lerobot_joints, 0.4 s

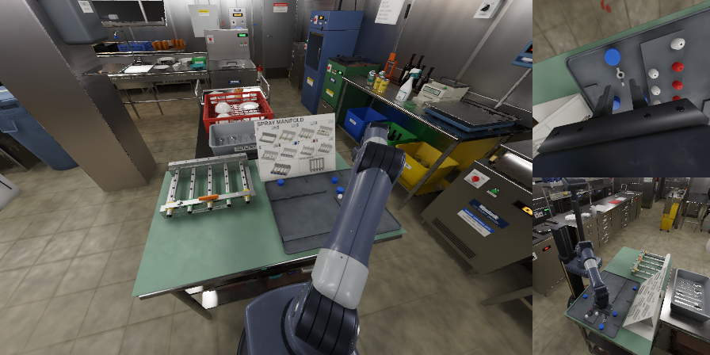R joints 41 62 35 0 83 49, 537 -421 82, 0 1 -100, -100 0 0, 30. Torso joints 526. Base. Camera 22 134 657, 70 -16 -69, -22 -98 0
{"j1.pos": 41.5, "j2.pos": 62.1, "j3.pos": 35.3, "j4.pos": 0.2, "j5.pos": 82.9, "j6.pos": 48.8, "grip.pos": 28, "t1.pos": 526.4, "forward.pos": 0.0, "left.pos": 0.0, "turn_left.pos": 0.0}

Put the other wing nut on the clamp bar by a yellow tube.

{"j1.pos": 41.7, "j2.pos": 63.7, "j3.pos": 36.3, "j4.pos": 0.3, "j5.pos": 80.0, "j6.pos": 48.9, "grip.pos": 28, "t1.pos": 526.4, "forward.pos": 0.1, "left.pos": 0.0, "turn_left.pos": 0.0}
